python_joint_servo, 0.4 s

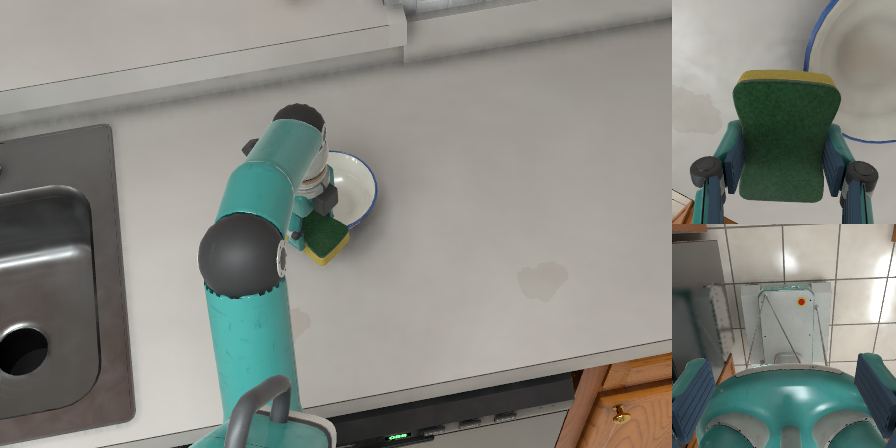R joints -38 29 79 -16 85 41, 439 2 1122, 0 0 -100, 0 -100 0, 96. L joints 72 3 100 -7 58 -119, 166 602 990, 0 0 -100, 77 64 0, 52. Torso joints 530. Camera 122 -222 2311, 5 53 -85, 98 -18 -5
right.servo_j([-0.657, 0.515, 1.372, -0.275, 1.477, 0.714])
right.gripper.move(0.096)
left.servo_j([1.251, 0.049, 1.753, -0.129, 1.008, -2.075])
left.gripper.move(0.052)
torso.move(0.530)

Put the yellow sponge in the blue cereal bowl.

left.servo_j([1.235, 0.298, 1.342, -0.123, 1.171, -2.080])
left.gripper.move(0.050)
